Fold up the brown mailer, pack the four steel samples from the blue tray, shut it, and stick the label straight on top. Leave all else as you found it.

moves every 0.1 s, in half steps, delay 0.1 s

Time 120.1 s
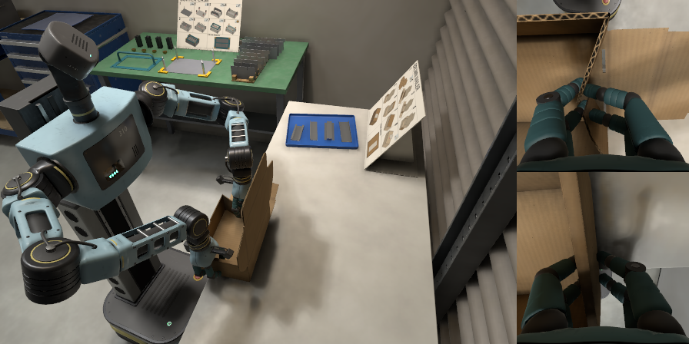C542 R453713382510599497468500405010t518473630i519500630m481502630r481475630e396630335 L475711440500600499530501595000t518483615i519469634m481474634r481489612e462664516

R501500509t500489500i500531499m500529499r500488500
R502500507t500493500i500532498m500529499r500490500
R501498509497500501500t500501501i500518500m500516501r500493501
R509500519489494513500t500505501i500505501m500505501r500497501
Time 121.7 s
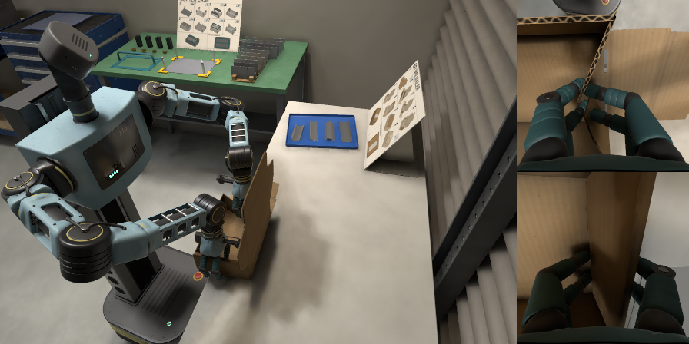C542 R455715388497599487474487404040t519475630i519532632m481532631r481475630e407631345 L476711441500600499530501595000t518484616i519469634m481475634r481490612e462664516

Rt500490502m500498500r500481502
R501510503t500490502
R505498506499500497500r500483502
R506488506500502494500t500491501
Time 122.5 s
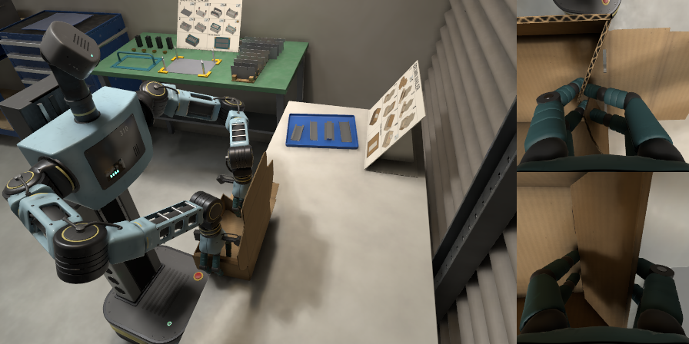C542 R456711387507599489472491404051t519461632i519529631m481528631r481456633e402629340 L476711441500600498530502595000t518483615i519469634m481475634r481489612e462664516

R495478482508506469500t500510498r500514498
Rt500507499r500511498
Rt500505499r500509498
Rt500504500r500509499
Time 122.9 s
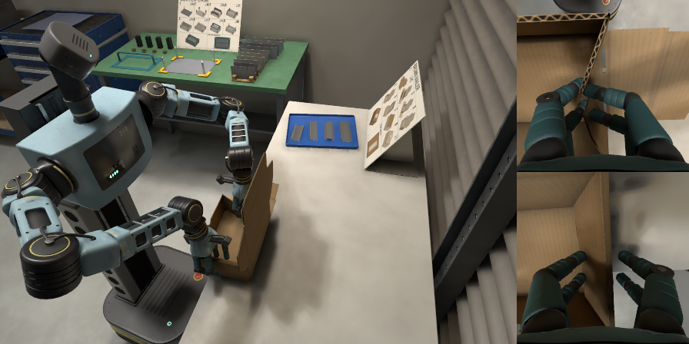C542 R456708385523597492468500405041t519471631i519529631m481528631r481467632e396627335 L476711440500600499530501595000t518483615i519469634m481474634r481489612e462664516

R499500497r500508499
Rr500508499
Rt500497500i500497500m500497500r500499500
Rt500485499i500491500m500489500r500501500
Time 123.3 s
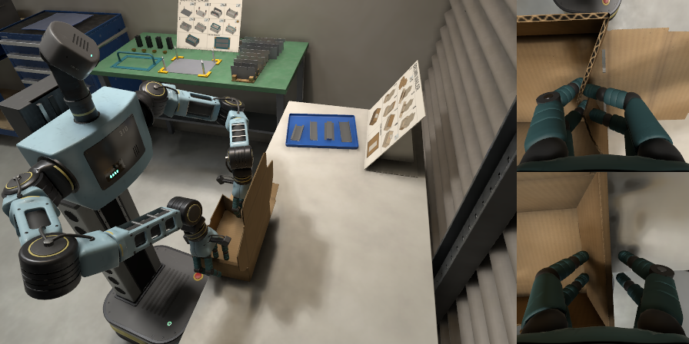C542 R456708385524597492468500405039t519474631i519529631m481528631r481471631e396627335 L476711440500600499530501595000t518483615i519469634m481474634r481489612e462664516

Rt500479499m500489500
Rt500491500m500489500
Rt500502500r500504500
Rt500507501r500505500
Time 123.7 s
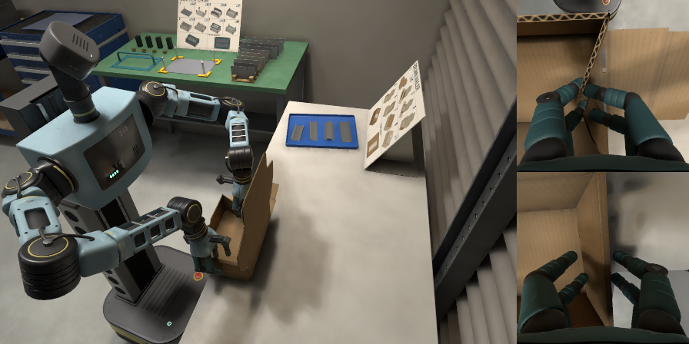C542 R456708384524597492468500405048t519457630i519521631m481518631r481470631e396627335 L476711440500600499530501595000t518483615i519469634m481474634r481489612e462664516

Rm500496499r500507499
Rm500494499r500508499
Rt500501500m500492499r500508498
Rm500491498
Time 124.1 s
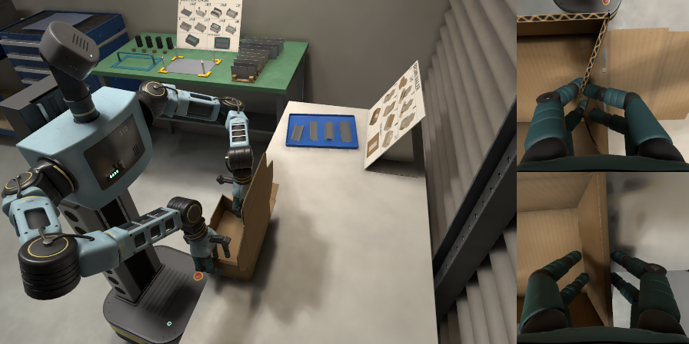C542 R456708384524597492468500405040t519464631i519520631m481516631r481472631e396627335 L476711440500600499530501595000t518483615i519469634m481474634r481489612e462664516

Rm500490498
Rm500490497r500505498
hold
hold
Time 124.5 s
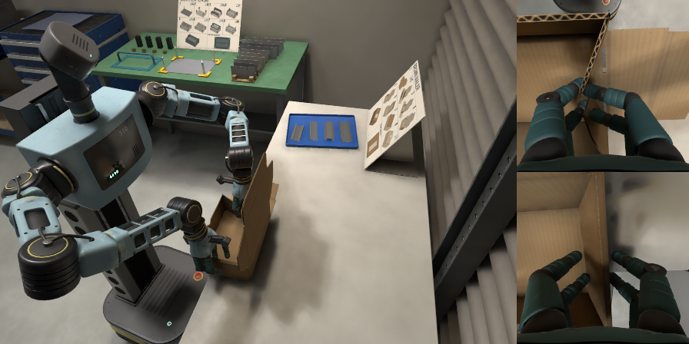C542 R456708384523597492468500405039t519464631i519520631m481514632r481474631e396627335 L476711440500600499530501595000t518483615i519469634m481474634r481489612e462664516

R504492501493500483500
R508482501486500466500
R513476500478498451500
R514476502473498445500
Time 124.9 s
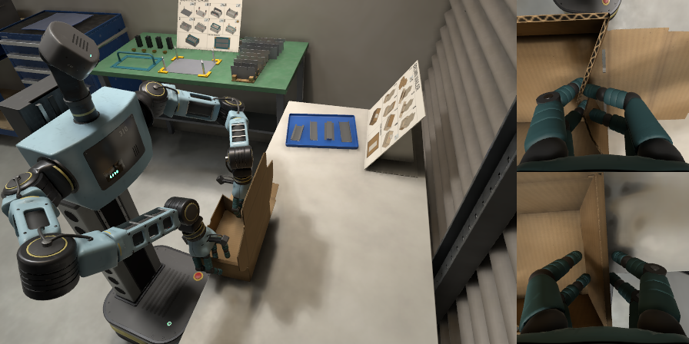C542 R456707384533594488468499405039t519464631i519520631m481513632r481474630e395626335 L476711440500600499530501595000t518483615i519469634m481474634r481489612e462664516

R512478502470496442500m500501499r500497501
R511478504471496440500m500502499r500493503e522504517
R511480504472496443500m500503498r500493503
R509482505474498450500m500502497r500493502
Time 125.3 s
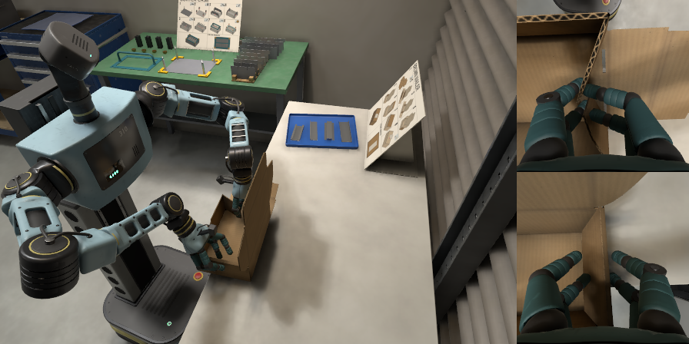C542 R459703383560576475469493405039t519464631i519520631m481515631r481471631e397627336 L476711440500600499530501595000t518483615i519469634m481474634r481489612e462664516

R507488504482498465500m500499497r500497501
R503492503m500497498r500501500
Rm500493500r500507498
Rm500492502r500510498
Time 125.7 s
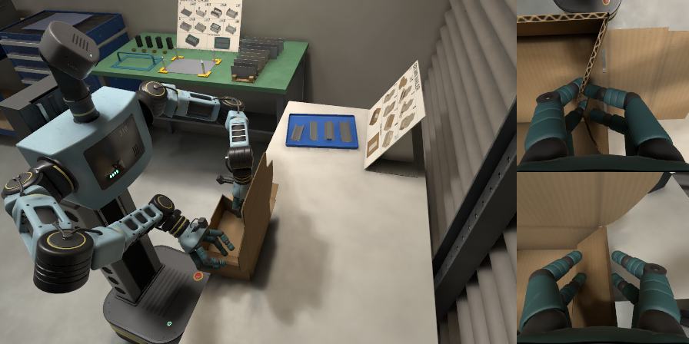C542 R460700384573560469468490406039t519464631i519520631m481517630r481467633e400628338 L476711440500600499530501595000t518483615i519469634m481474634r481489612e462664516

Rr500510497
Rm500492501r500510497
Rm500489499r500509497
Rm500488497r500511501
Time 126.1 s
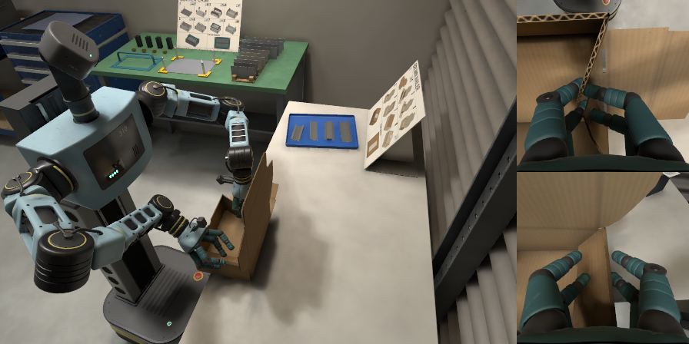C542 R460700384574560469468490406039t519464631i519520631m481516633r481473630e400628338 L476711440500600499530501595000t518483615i519469634m481474634r481489612e462664516

Rm500487495r500509502
Rm500492496
Rm500495497
Rm500498497
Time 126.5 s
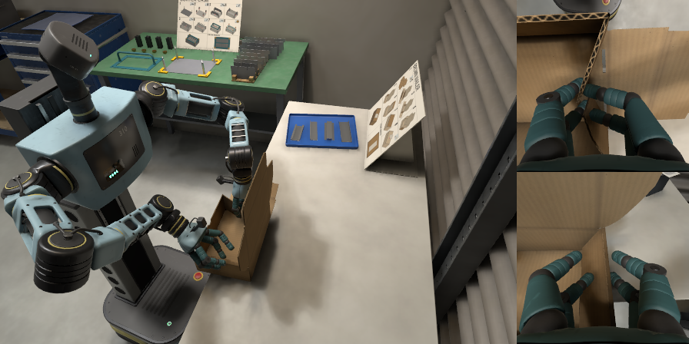C542 R460700384574560468468490406039t519464631i519520631m481515633r481479632e400628338 L476711440500600499530501595000t518483615i519469634m481474634r481489612e462664516

Rm500499497r500504499
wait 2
Rm500495499
Rm500492499
Rm500489499
Rm500488498
Rm500486497
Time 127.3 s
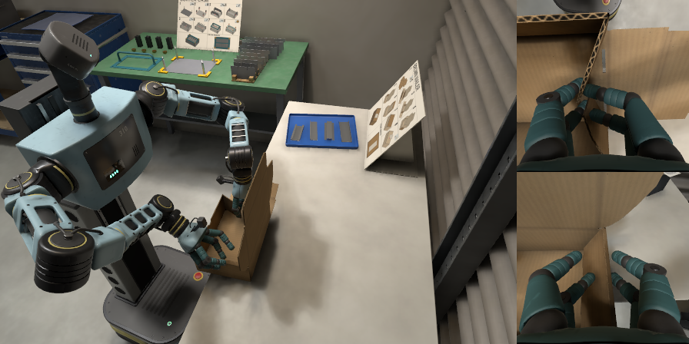C542 R460700384574560469468490406039t519464631i519520631m481516632r481480632e400628338 L476711440500600499530501595000t518483615i519469634m481474634r481489612e462664516

Rm500486495
hold
Ri500494500m500499498
Ri500487498m500500497
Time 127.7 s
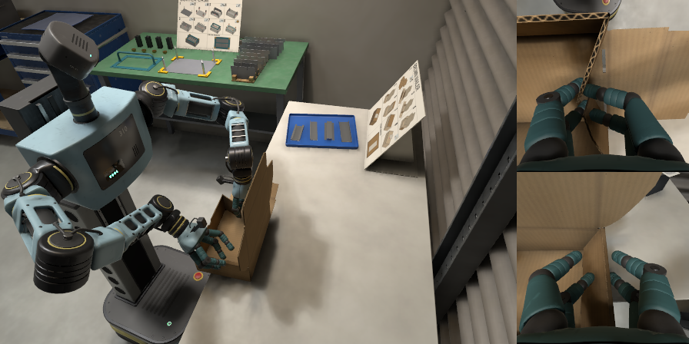C542 R460700384573560468468490406039t519464631i519520631m481514632r481479632e400628338 L476711440500600499530501595000t518483615i519469634m481474634r481489612e462664516

Ri500487498m500502498
Ri500488497m500499497
Rm500495497
Rm500491497
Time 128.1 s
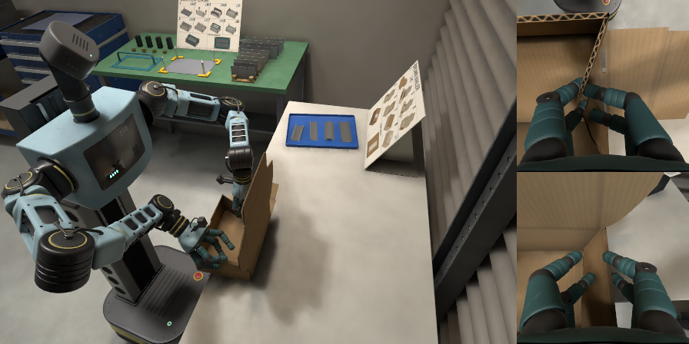C542 R461700384574560469468490406025t519464631i519505628m481517630r481481632e400628339 L476711440500600499530501595000t518483615i519469634m481474634r481489612e462664516

Rm500488498
hold
hold
Rm500497500
Rm500496500
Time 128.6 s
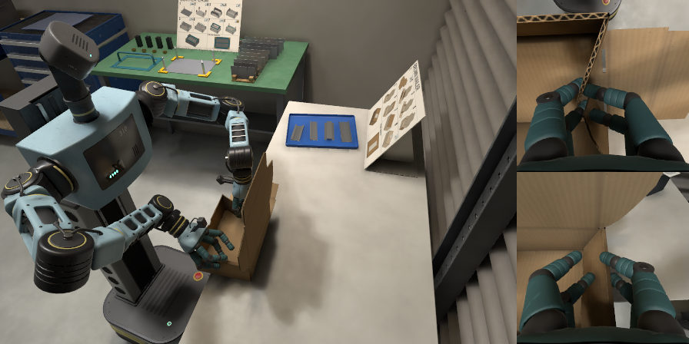C542 R460700384574560469468490406023t519464631i519503628m481515631r481480632e400628338 L476711440500600499530501595000t518483615i519469634m481474634r481489612e462664516

Rm500495500
Rm500493498
Rm500491497
Rm500489495
R500504500
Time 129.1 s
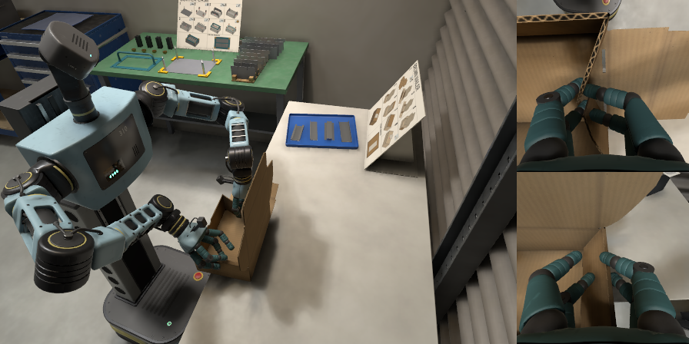C542 R460700384574560469468490406023t519464631i519503628m481516632r481480632e400628338 L476711440500600499530501595000t518483615i519469634m481474634r481489612e462664516

R500512500
R499520502m500499499
R501524503m500498499
hold
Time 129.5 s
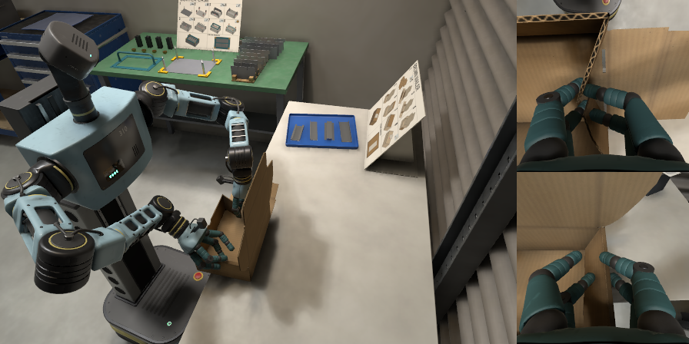C542 R460701384574560468468490406021t519464631i519502627m481515631r481481632e401629339 L476711440500600499530501595000t518483615i519469634m481474634r481489612e462663516

Ri500503503m500495499r500503500
R499504497i500507505m500492499r500503500
R499492497i500509506m500490498r500505500
R501486498
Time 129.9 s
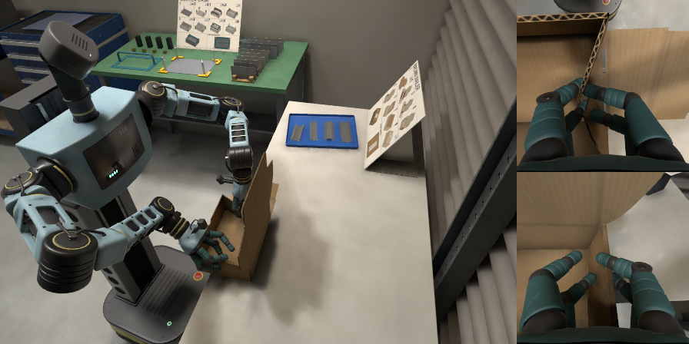C542 R460702384574559468468490406018t519464631i519499626m481516632r481483632e401630339 L476711441500600499530501595000t518483615i519469634m481474634r481489612e462664516

R501486498i500506503m500497499
Ri500508502m500495497
Ri500506500m500494496
Ri500501499
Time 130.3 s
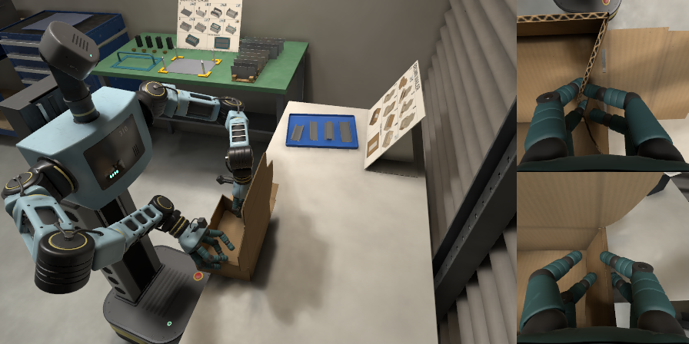C542 R461700384574560469468490406025t519464631i519506629m481516632r481483633e400629338 L476711440500600499530501595000t518483615i519469634m481474634r481489612e462664516

Ri500497499m500492496
Rt500499500i500507502m500491496r500493500
Rm500490497r500486501
Rm500489497r500485501
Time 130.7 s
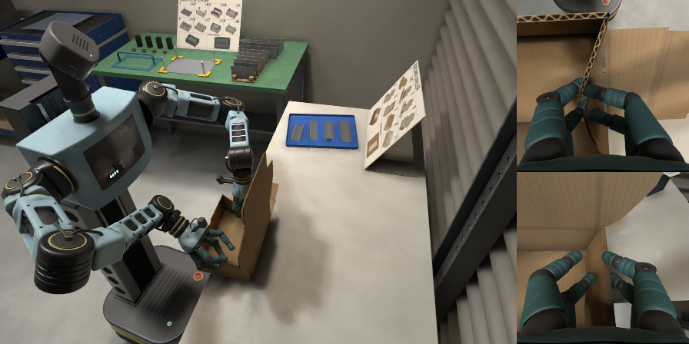C542 R461700383574560469468490406031t519464631i519510630m481514630r481478633e400629338 L476711440500600499530501595000t518483615i519469634m481474634r481489612e462664516

Rm500489498r500484500
Rm500489498r500485499
R499500504m500490498r500486498
Rm500492498r500487497
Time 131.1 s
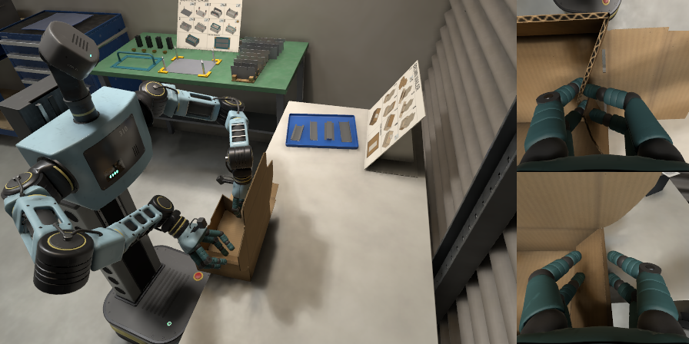C542 R460700383574560468468490406034t519464631i519514631m481512632r481460633e400629338 L476711440500600499530501595000t518483615i519469634m481474634r481489612e462664516

Rm500494498r500493498
Rm500496497r500502500
Rm500499497r500508501
Rm500502498r500511502
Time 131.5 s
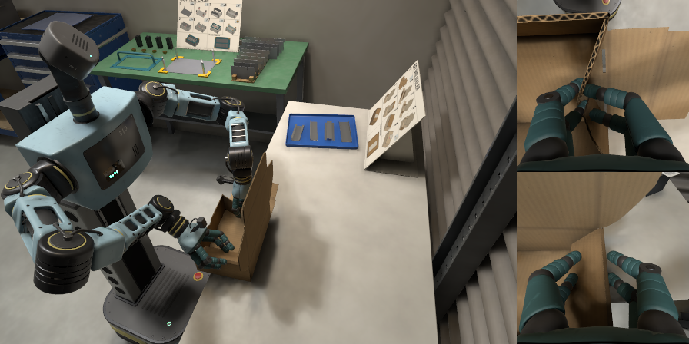C542 R460700384574560468468490406034t519464631i519514631m481513632r481454631e400629338 L476711440500600499530501595000t518483615i519469634m481474634r481489612e462664516

Rm500501497r500513502
Rr500513502
Rm500498499r500514501
Rm500496501r500513500
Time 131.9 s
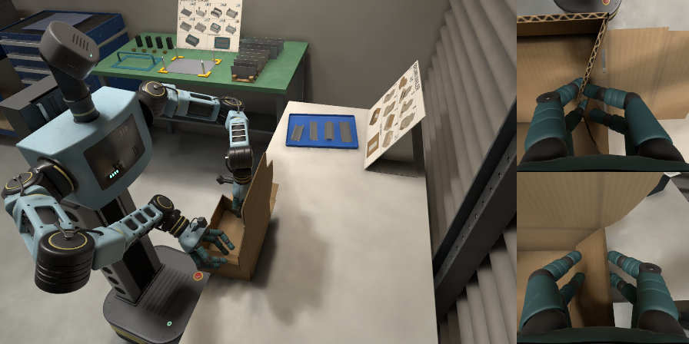C542 R461700384574560469468490406034t519464631i519514631m481516629r481466634e400629338 L476711440500600499530501595000t518483615i519469634m481474634r481489612e462664516

Rm500494502r500509499
Rm500492502r500502498
R499500497
hold
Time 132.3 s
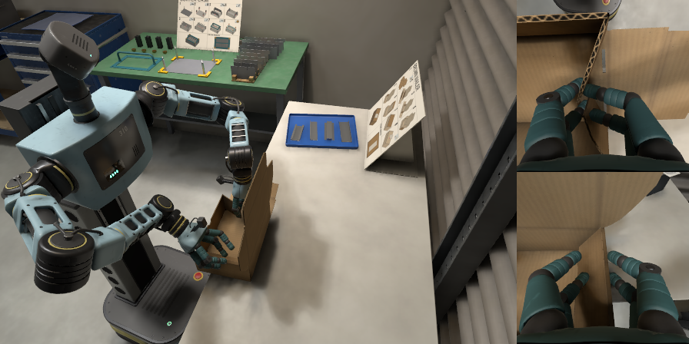C542 R460700384574560469468490406034t519463631i519514631m481514633r481470633e400629338 L476711440500600499530501595000t518483615i519469634m481474634r481489612e462664516

hold
hold
R496502499510502516500
R492504499519502531500
R488506498528502544500
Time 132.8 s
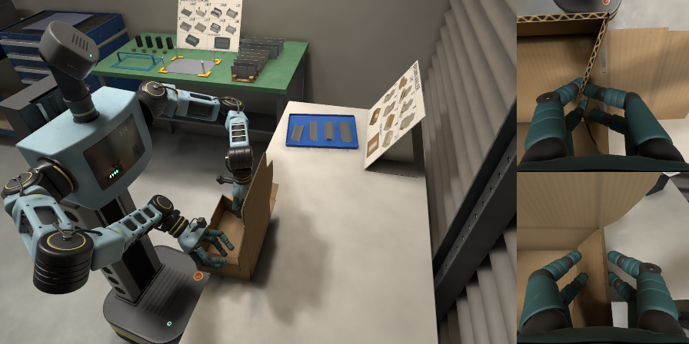C542 R460700383571563469468491406034t519463631i519514631m481512633r481469633e398628337 L476711440500600499530501595000t518483615i519469634m481474634r481489612e462664516

R485506500532502552500
R485506502533502555500
R487506502532502558500
R486508504529502560500e496490499
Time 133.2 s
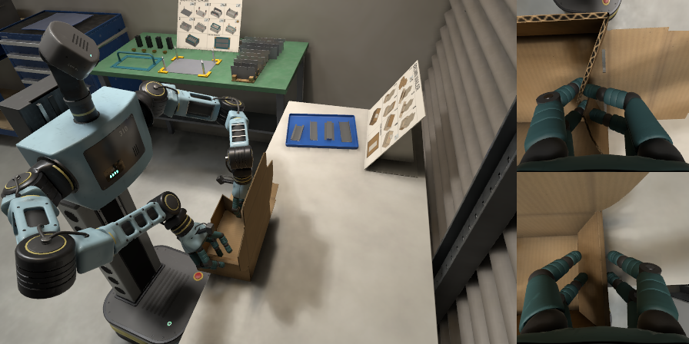C542 R457702383549585481468498405034t519463631i519514631m481512633r481469633e394625334 L476711440500600499530501595000t518483615i519469634m481474634r481489612e462664516

R486512504528502559500e508496507
R486518504523500553500
R490526505518500543500
R492536504510500528500
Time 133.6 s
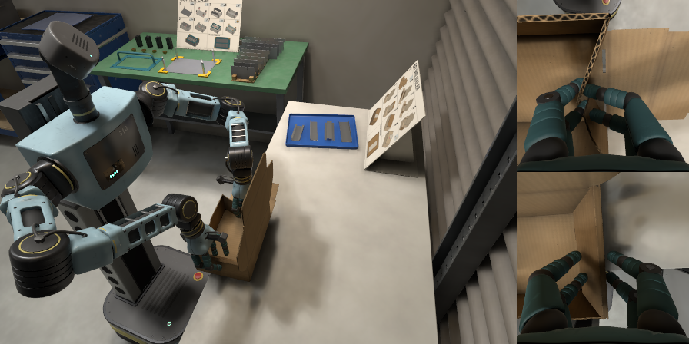C542 R455705384520598494468501405034t519463631i519514631m481512633r481469632e395625335 L476711440500600499530501595000t518483615i519469634m481474634r481489612e462663516

R495540503503500516500m500504498r500493501
R497532503m500508498r500488501
R497520501m500508498r500485500
Rm500504498r500487500
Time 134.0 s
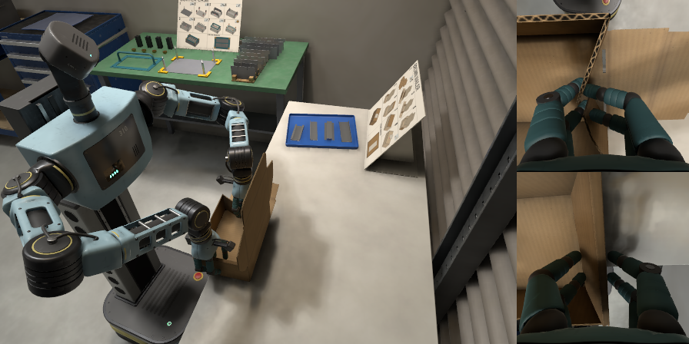C542 R454710385510599497468501405035t519463631i519514631m481516632r481462633e398628336 L476711440500600499530501595000t518483615i519469634m481474634r481489612e462663516

Rm500498499r500498500
Rm500495500r500506500
Rt499500500r500509500
Rr500507500
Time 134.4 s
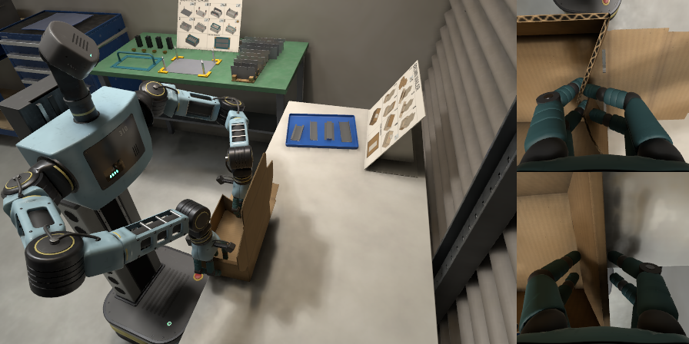C542 R454711385511599497468501405035t519463631i519514631m481516631r481458633e398628336 L476711440500600499530501595000t518483615i519469634m481474634r481489612e462663516

Rr500504500
Ri500496500m500495500r500499498
R499498497t501500500r500494498
R499498496i500496500m500499500
R499496496i500496500
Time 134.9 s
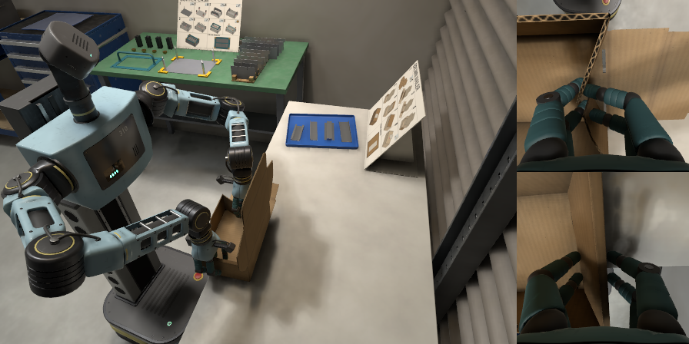C542 R454711384510599497468501405033t518462631i519511631m481513632r481459632e397628336 L476711440500600499530501595000t518483615i519469634m481474634r481489612e462663516

R499496496i500496500
R500496494i500495500m500501500
R498498493t500506500i500492497m500491497r500510500
R498498493t500521496i500475485m500472485r500532495
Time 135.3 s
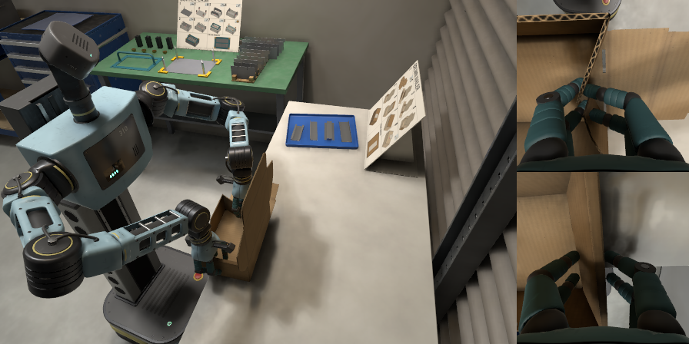C542 R454710384510599497468501405031t519461631i519508631m481513631r481456631e397628336 L476711440500600499530501595000t518483615i519469634m481474634r481489612e462663516

R497498495t500534490i500463470m500460470r500549484
R499496497t500533488i500463466m500463468r500546480
R501492503t500526489i500467471m500467472r500535481
R500492500t500527488i500464469m500464470r500535480
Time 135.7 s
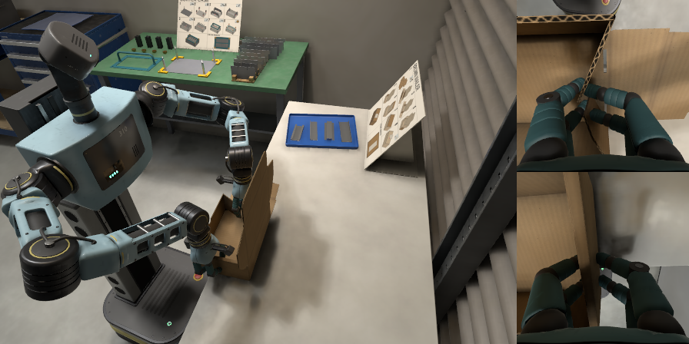C542 R453710382510599497468500405003t519478628i519497626m481499625r481480629e396628335 L476711441500600499530501595000t518483616i519469634m481474634r481489612e462663516

R501492498
R501492498m500464469
R501492498t500529487
R499492497r500537478
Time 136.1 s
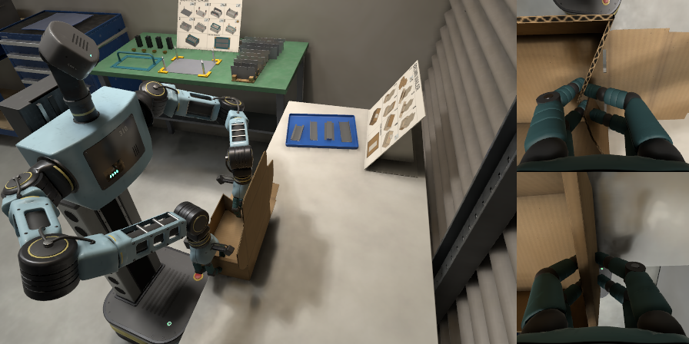C542 R453710382510599497468500405002t519476629i519495628m481497627r481478630e395627335 L476711441500600499530501595000t518483616i519469634m481474634r481489612e462663516

hold
hold
R501496498
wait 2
Rt500530485i500467468r500538477
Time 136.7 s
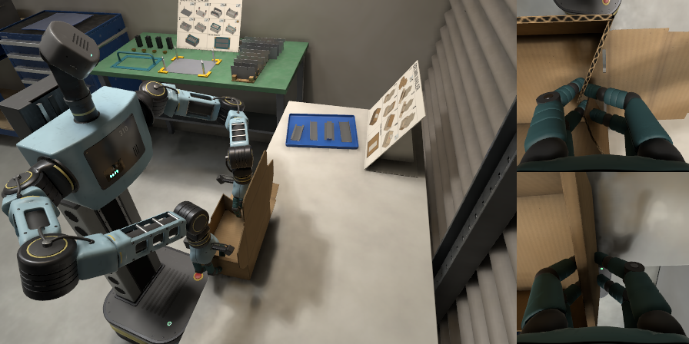C542 R453709381510599497468500405002t519476629i519494628m481496628r481478630e395627335 L476711441500600498530502595000t518483616i519469634m481474634r481489612e462663516

Rt500528487i500469472m500468471r500536480
R499498497t500522492i500475481m500474480r500528487
R500500500t500516494i500482488m500481487r500519492
R500502500t500511497i500489494m500488493r500511496
R500504500t500508498i500493496m500491496r500507497
R502504501500500500500t500507499i500495498m500494497r500504498
R502504501t500505499i500497499m500495498r500503499
